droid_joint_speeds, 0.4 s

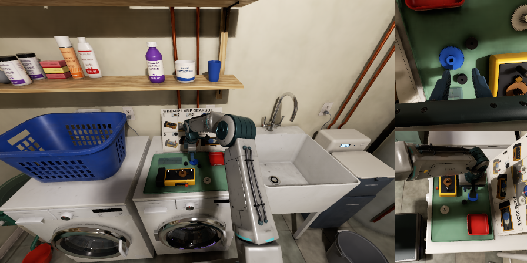R joints 4 49 25 77 -22 58 -63, 666 118 80, 1 0 -100, -100 4 -1, 36. Torso joints 536. Base. Camera 12 142 715, 82 -7 -57, -9 -100 0

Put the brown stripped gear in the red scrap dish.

[-0.07, -0.42, 0.07, 0.57, 0.08, -0.14, 0.25, 0.67, 0.000, 0.000, 0.000, 0.000]
